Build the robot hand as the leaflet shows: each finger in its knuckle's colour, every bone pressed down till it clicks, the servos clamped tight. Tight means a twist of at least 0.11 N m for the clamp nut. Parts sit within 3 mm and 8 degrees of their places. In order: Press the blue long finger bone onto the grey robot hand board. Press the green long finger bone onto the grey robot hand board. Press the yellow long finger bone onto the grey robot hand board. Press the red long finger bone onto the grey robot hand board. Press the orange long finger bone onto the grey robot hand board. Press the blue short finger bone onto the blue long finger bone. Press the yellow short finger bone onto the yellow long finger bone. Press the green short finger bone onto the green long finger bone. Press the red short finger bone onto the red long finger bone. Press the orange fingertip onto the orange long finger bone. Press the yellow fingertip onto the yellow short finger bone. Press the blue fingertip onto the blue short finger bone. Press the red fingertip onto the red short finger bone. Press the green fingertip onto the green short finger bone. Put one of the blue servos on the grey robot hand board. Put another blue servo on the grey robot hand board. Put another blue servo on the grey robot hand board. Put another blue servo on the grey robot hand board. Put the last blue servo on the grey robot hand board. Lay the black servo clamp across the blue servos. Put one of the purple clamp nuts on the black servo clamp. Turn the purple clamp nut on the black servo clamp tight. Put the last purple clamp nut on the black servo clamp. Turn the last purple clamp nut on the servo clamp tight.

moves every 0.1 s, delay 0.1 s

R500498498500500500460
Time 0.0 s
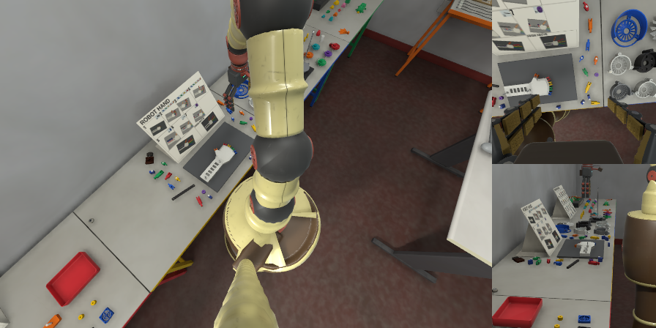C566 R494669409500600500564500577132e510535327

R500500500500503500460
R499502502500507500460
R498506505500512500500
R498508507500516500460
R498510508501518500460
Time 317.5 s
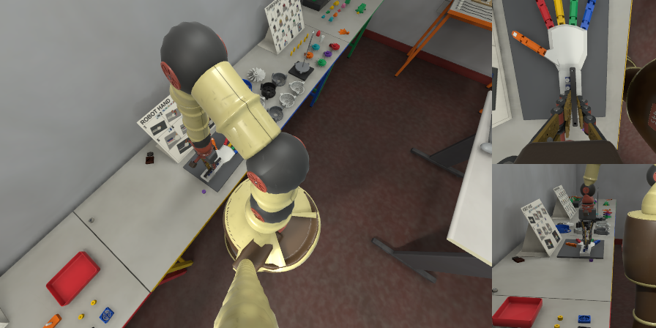C566 R456720346500600500581500442011e480552322

hold
R500499500
R499499500
R499499500
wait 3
R501499500
hold
R501500500
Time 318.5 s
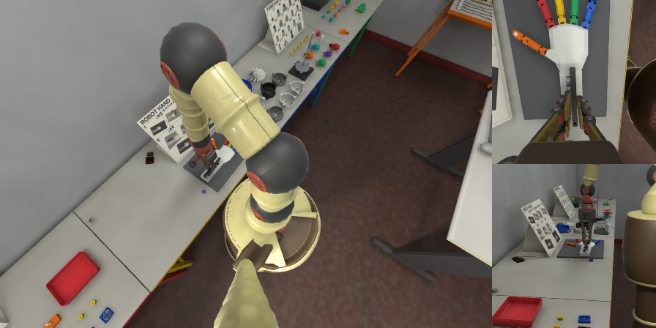C566 R456720346500600500581500442011e479552322

R501500500
R501500500
R500500500
R500500500
R501499500
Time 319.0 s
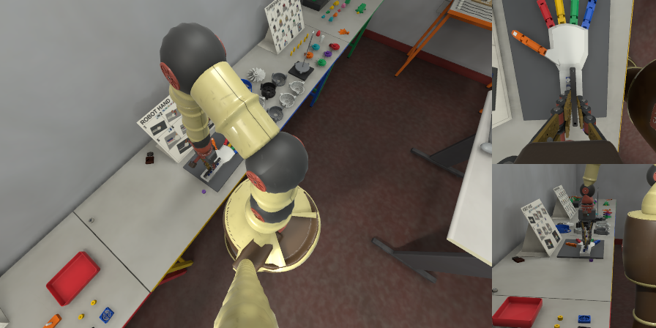C566 R456721346500600500581500442011e479553322

hold
hold
hold
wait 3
R500498500
hold
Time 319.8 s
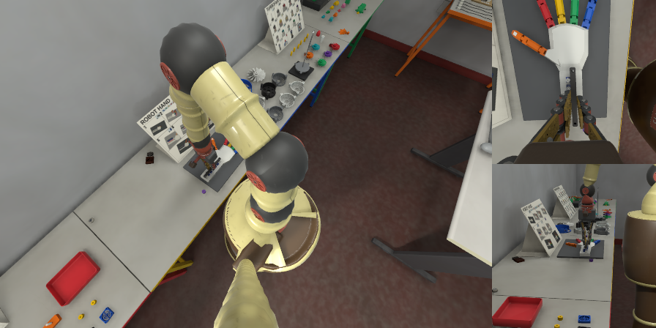C566 R456721346500600500581500442011e479553322

R501498500
hold
hold
R501499500
R501500500
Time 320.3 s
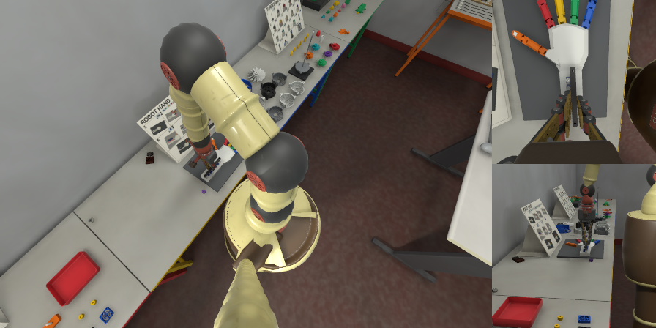C566 R456721346500600500581500442011e479553322

hold
R501501499
R501501499
R501501499
R501501500
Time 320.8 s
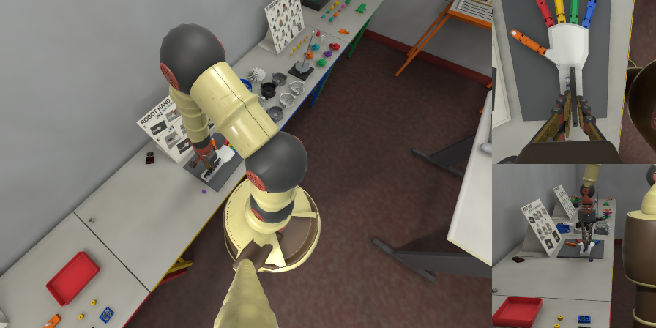C566 R456722346500600500582500442011e479553322

R501501500
R501501500
R501501500
R501501499
R501501499
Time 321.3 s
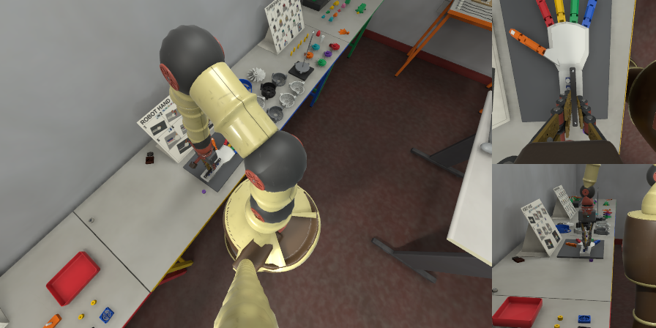C566 R456723346500600500581500442011e478554323

R501501500
R501501500
R500501500
hold
R500500500
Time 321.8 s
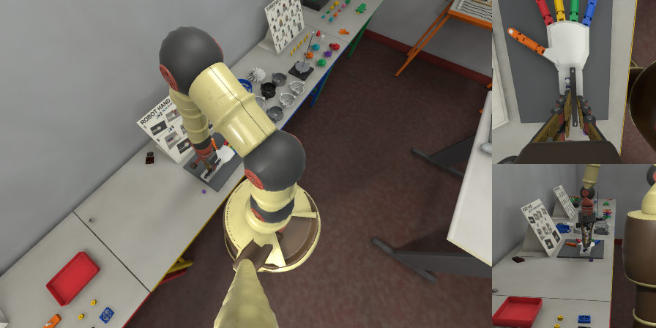C566 R456724346500600500582500442011e478555323

hold
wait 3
R501499499
hold
hold
hold
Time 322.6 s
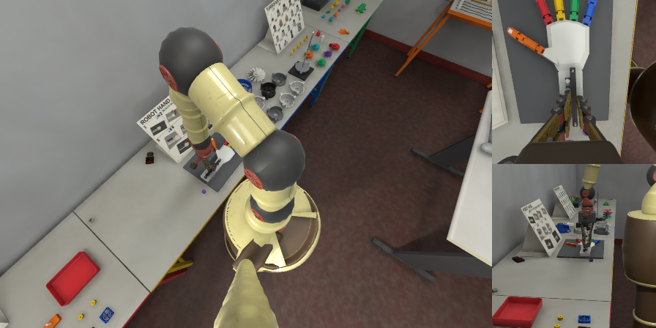C566 R456724346500600500582500442011e477555324

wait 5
R502499499
hold
hold
R501499500500500500514
R501498500500500500509
hold
hold
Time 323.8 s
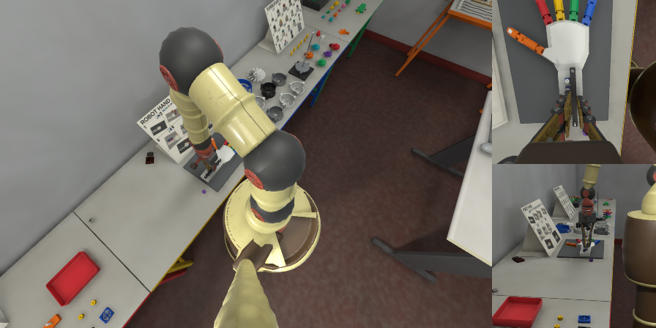C566 R456724346500600500582500442011e478555324

hold
R501499500
hold
hold
R501488499500497500500
R501478497500492500500
